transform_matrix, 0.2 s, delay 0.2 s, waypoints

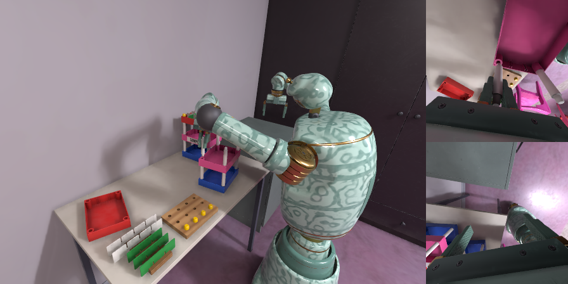R 398 -384 302, 0 0 -100, -94 -34 0, 110. L 547 144 236, -5 28 -96, -99 -16 0, 17. Base. Camera -13 863 679, 52 -75 -42, -81 -58 4
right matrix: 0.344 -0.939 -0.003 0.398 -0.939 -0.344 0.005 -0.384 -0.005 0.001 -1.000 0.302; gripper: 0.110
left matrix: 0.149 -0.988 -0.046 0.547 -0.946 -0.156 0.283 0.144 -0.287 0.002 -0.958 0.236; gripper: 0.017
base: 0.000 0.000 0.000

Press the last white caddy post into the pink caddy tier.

right matrix: 0.355 -0.935 0.004 0.398 -0.935 -0.355 0.004 -0.383 -0.002 -0.005 -1.000 0.303
left matrix: 0.152 -0.987 -0.048 0.550 -0.946 -0.160 0.283 0.145 -0.287 0.003 -0.958 0.229; gripper: 0.000
